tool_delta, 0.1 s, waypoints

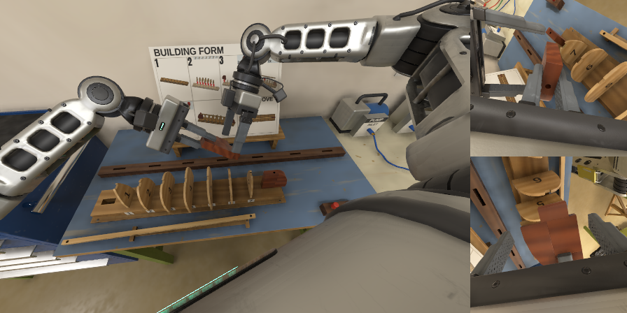R -11 290 291, -27 86 -43, 26 -37 -89, 104. L -65 277 265, 82 57 2, -50 73 -46, 18. Base. Head -25 52. Camera 504, 0 78 62, 100 0 0

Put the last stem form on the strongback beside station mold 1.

R499501497501500500500 L501501483500501502482 B500500500
